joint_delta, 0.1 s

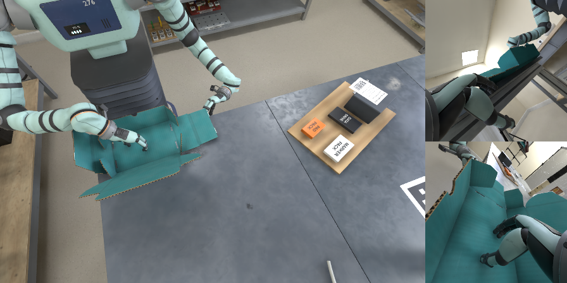R joints 44 28 -49 108 64 -79 28, 428 15 775, 1 0 -100, 47 88 1, 47, tips 13 9 105, 17 70 105, 3 69 105. L joints -9 18 20 83 151 -91 -81, 342 308 714, 55 -64 -54, -36 40 -84, 66, tips 13 0 104, 17 -78 105, 3 -78 105. Torso joints 204. Base. Camera 868 176 1483, -46 14 -88, 31 95 -2

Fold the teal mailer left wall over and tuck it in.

R493497496488492511489501t501501500i500501500m500504502 L491516496539492517534501t500499500i500499500m501500500 B500500500
